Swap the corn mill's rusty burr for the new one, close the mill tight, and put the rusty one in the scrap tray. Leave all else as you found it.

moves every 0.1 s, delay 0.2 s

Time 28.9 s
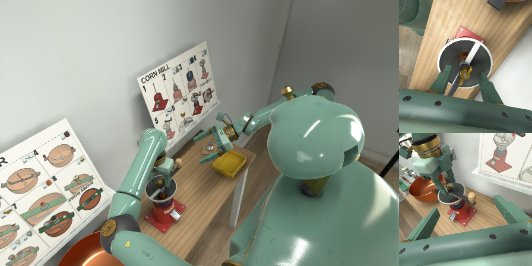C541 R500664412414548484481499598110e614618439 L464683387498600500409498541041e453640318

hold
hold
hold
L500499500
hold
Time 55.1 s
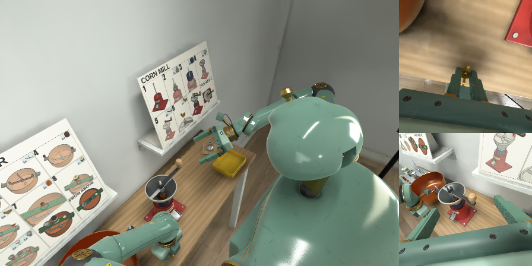C541 R500664412414548484481499598110e614619439 L472733344500600502556498583017e440636295

L500503501
L500504500
L501504500
L501504500
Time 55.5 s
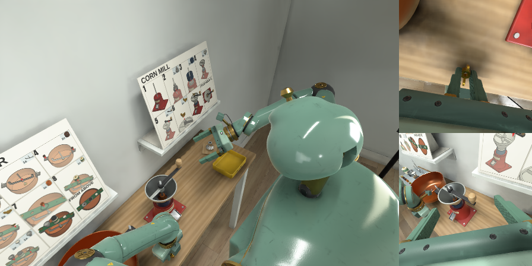C541 R500664412414548484481499598110e614619439 L472735344500600502556499583017e440637295

L501504499
hold
L501504499
hold
hold
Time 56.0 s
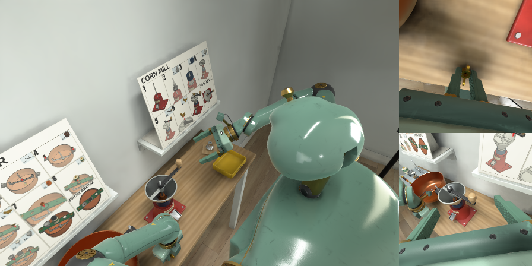C541 R500664412414548484481499598110e614619439 L472735344500600502556499583017e441638295

L501502499
L501501499500500500519
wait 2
L500499500
hold
